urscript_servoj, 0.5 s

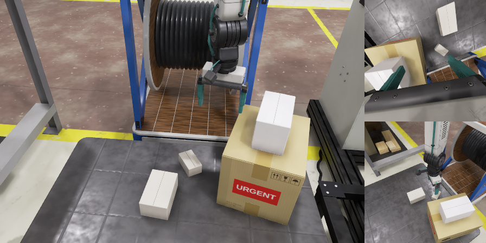R joints -19 59 119 -1 2 33, 657 115 553, 0 0 -100, -21 -98 0, 110. Camera 1382 76 1049, -78 -8 -62, -10 99 0
servoj([-0.3320, 1.0340, 2.0746, -0.0241, 0.0347, 0.5721])
rq_move(0)

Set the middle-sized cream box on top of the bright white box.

servoj([-0.1453, 1.2395, 1.9255, -0.0834, -0.0221, 0.4012])
